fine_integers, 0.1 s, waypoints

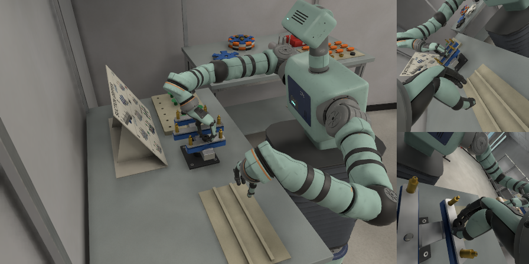R 497 91 129, 0 0 -100, -74 68 0, 21, tips 13 20 104, 18 55 106, 3 54 106. L 441 357 139, 1 0 -100, -13 99 0, 36, tips 13 -15 104, 18 -64 105, 3 -63 105. Base. Camera 656 911 750, -13 -80 -58, -98 18 -3
49706,9125,12867,-12621,28746,-54,2128,1294,2032,10445,1800,5462,10589,342,5378,10584,44138,35667,13945,-2034,31297,-18,3572,1275,-1505,10428,1792,-6353,10510,311,-6320,10495,0,0,0

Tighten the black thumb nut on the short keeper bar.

49825,9050,12856,-12615,28748,-62,486,1347,3207,10141,1699,4871,10330,344,5141,10374,44166,35587,14008,-2034,31298,-1,3496,1286,-1482,10429,1790,-6357,10507,313,-6325,10492,33,-69,4
